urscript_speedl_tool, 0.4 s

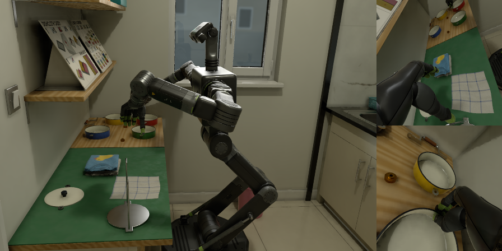R -342 666 2201, -1 100 0, -97 -1 23, 0, tips 16 41 123, 22 52 126, 4 52 125, -12 46 121, -28 49 109. L -189 405 1205, 0 100 0, 49 0 -87, 96, tips 15 12 123, 21 -106 124, 4 -106 125, -13 -107 122, -28 -104 102. Base. Camera 700, 1 31 95, 100 -3 0

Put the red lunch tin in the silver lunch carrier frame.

speedl(in_tool([0.001, 0.001, -0.072, 0.00, 0.00, 0.00]), a=5) # right
rq_move(255) # right
set_thumb([0.000, 0.000, 0.000]) # right
set_index([0.000, 0.000, 0.000]) # right
set_middle([0.000, 0.000, 0.000]) # right
set_ring([0.000, 0.000, 0.000]) # right
set_little([0.000, 0.000, 0.000]) # right
speedl(in_tool([0.000, 0.000, 0.000, 0.00, 0.00, 0.00]), a=5) # left
rq_move(0) # left
set_thumb([0.000, 0.000, 0.000]) # left
set_index([0.000, 0.000, 0.000]) # left
set_middle([0.000, 0.000, 0.000]) # left
set_ring([0.000, 0.000, 0.000]) # left
set_little([0.000, 0.000, 0.000]) # left
set_base([0.000, 0.000, 0.000])
